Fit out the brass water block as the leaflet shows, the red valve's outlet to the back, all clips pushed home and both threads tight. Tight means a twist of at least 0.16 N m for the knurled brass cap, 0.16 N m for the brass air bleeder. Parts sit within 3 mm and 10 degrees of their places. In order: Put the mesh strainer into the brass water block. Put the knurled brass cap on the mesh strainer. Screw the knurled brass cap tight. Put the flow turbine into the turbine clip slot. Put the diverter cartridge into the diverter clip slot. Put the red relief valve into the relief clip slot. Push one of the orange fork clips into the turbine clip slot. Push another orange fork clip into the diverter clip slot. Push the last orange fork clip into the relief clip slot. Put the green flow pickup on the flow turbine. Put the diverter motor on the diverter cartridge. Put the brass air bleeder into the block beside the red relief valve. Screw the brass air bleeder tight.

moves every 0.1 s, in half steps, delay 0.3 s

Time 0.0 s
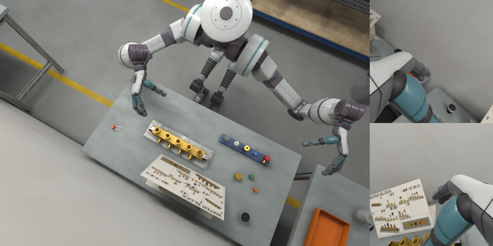C573 R465729346561558446436496423119t521486652i530630654m506630655e410791456 L650722278424552460458508590119t521513652i530370654m506370654e695803367

hold
R500498500 L500498500
R500490500e502492500 L500490500e498492498
R500480502e502482500 L502480502e496484498
R500472502e504472502 L502472502e496476498
R502466502e504466504 L500468502e498470498
R502458500e504458502 L500460500e498462498
R500452500e504454500 L500452500e500456496
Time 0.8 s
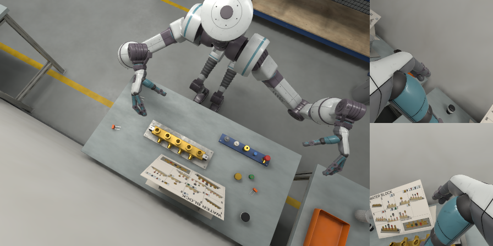C573 R465727346561558446436496424119t521486652i530630654m506630655e411789456 L651719279424552460458508590119t521513652i530370654m506370654e694801367

R500446500e502450498 L500444500e502448494
R500448500e502452498 L500448500e502452496
R500454500e504456502 L500456500e500458498
R500456500e504458502 L500456500e498460498
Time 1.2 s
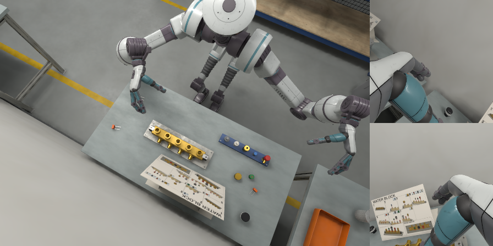C573 R465718347561558446436496423119t521486652i530630654m506630655e411780456 L651710279424552460458508590119t521513652i530370654m506370654e694793366

R500454500498500502500e504456502 L500456500e498460498
R500454500e504456502 L500456500498500500500e498460498
R500456500e502456502 L500456500e498460498
R500458500e504458502 L500458500e498460498
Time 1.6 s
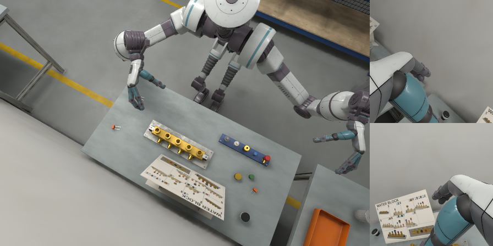C573 R465707347561558446436496423119t521486652i530630654m506630655e412770456 L651700279424552460458508590119t521513652i530370654m506370654e694782365

R500460500e504458504 L500460500e498462500
R500456502e504456504 L500456500e498458498
R500456502e504456504 L500456502500500502500e498458498
R500454500e504454502 L502454502e498458498
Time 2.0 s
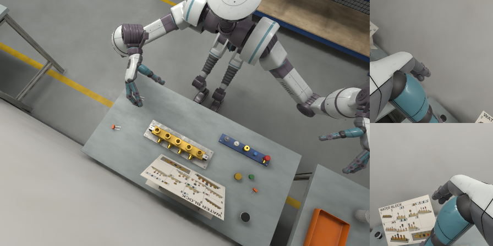C573 R465697347561558445436495423119t521486652i530630654m506630655e413760456 L651690279424551459458509590119t521513652i530370654m506370654e694773364

R500456500e504456504 L502458500e498460498
R502458500e506456506 L500460500e498460500
R502458502e506456508 L500458500e496460500
R500452502e506452508 L500454502e496456498
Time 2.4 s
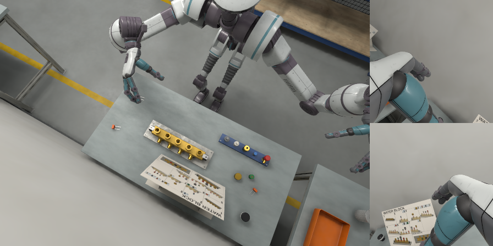C573 R465688347561558445436495423119t521486652i530630654m506630655e414751457 L651681279424551459458509590119t521513652i530370654m506370654e694765364

R500456502e507454510 L502456502e496458500
R500456500e507454510 L500456502e496458502
R502456500e509452513 L500456500e496458502
R502454500498500502500e509450515 L502454502e496456502
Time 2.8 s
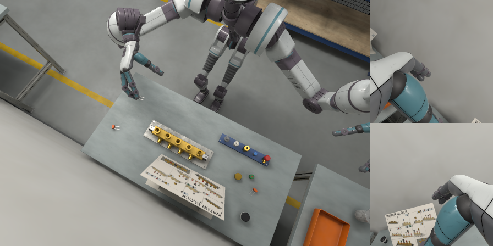C573 R465678347561558445436495423119t521486652i530630654m506630655e415741458 L651671279424551459458509590119t521513652i530370654m506370654e693755364

R500456502e511452515 L502456502e496458504
R500458502e513452515 L500458500e496458504
R500458500e515452515 L500460500e494460504
R500460500e515452517 L500460500e494460506
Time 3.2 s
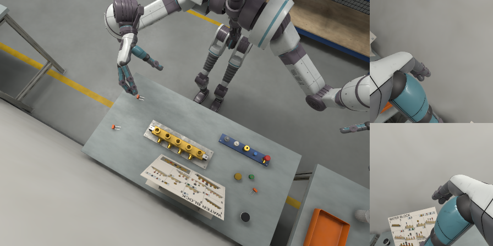C573 R466668347561557445436494423119t521486652i530630654m506630655e417730461 L651662279424550459458509590119t521513652i530370654m506370654e692746364

R500468498502500498500e519456519 L498466498e494462506
R498476498e521460523 L498472498e491468510
R498486498e521472521 L496482496e491476510
R496498496502502500500e515486513 L496494496502500498500e494486506
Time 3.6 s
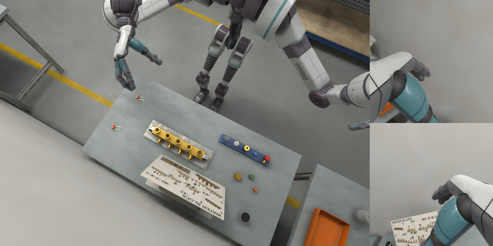C573 R466659347561557445436494423119t521486652i530630654m506630655e420720464 L651653280424550459458509590119t521513652i530370654m506370654e691737365

R496510494 L496504494
L498502496
R500498498500500500500
L502492502
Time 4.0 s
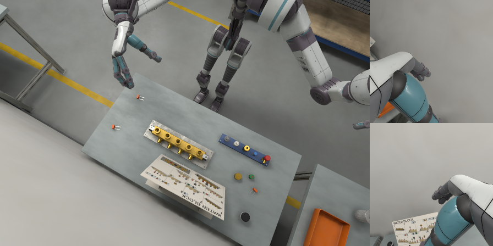C573 R465656347561558446436496423119t521486652i530630654m506630655e424714468 L651649279424551460458508590119t521514652i530370654m506370654e689732367

R502492504
hold
R500496502
Li502500500m501500500
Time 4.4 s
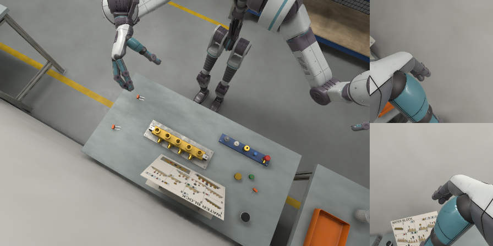C573 R465657346561558446436496423119t521486652i530630654m506630655e424715468 L650650278424552460458508590119t521514652i530370654m506370654e689732366

Li503500500m502500500
Li503500500m503500500
hold
hold
